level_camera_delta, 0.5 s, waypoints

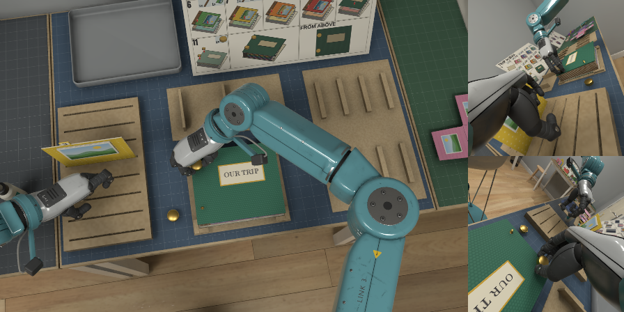R -76 921 268, 0 100 1, -95 0 -31, 14, tips 17 32 124, 26 61 126, 5 61 125. L -266 897 196, 30 94 17, -67 33 -67, 27, tips 16 -18 107, 16 -77 107, 6 -43 74. Base. Camera 979, 0 95 30, 100 0 0

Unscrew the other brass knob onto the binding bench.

R500501500500406499486t499519493i497488496m500492497 L500500500500500500499t500501500i500500500m500500500 B500500500
